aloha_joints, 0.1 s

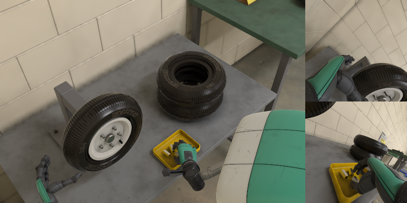R joints 28 42 -71 94 150 86 -48, 481 -274 29, 52 -20 -83, 49 -73 48, 26, tips 14 27 124, 24 67 125, 6 68 125, -10 42 57, -22 41 52. L joints 29 13 -3 73 96 -43 10, 646 126 274, 19 -98 -1, -98 -19 1, 96, tips 15 21 118, 21 -115 119, 4 -115 120, -13 -116 117, -28 -113 96. Torso joints 269. Base. Camera 25 358 1208, 45 -50 -74, -77 -64 -4
[0.502, 0.227, -0.053, 1.276, 1.670, -0.758, 0.169, 1.00, 0.015, 0.021, 0.118, 0.021, -0.115, 0.119, 0.004, -0.115, 0.120, -0.013, -0.116, 0.117, -0.028, -0.113, 0.096, 0.488, 0.727, -1.234, 1.634, 2.623, 1.494, -0.837, 0.27, 0.014, 0.027, 0.124, 0.024, 0.067, 0.125, 0.006, 0.068, 0.125, -0.010, 0.042, 0.057, -0.022, 0.041, 0.052, 0.269, 0.000, 0.000, 0.000]

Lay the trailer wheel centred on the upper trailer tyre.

[0.502, 0.227, -0.053, 1.276, 1.670, -0.758, 0.169, 1.00, 0.015, 0.020, 0.118, 0.021, -0.114, 0.119, 0.004, -0.115, 0.120, -0.013, -0.115, 0.117, -0.028, -0.112, 0.097, 0.488, 0.729, -1.233, 1.637, 2.623, 1.495, -0.839, 0.32, 0.014, 0.025, 0.124, 0.024, 0.069, 0.125, 0.007, 0.070, 0.125, -0.010, 0.041, 0.062, -0.021, 0.040, 0.057, 0.269, 0.000, 0.000, 0.000]
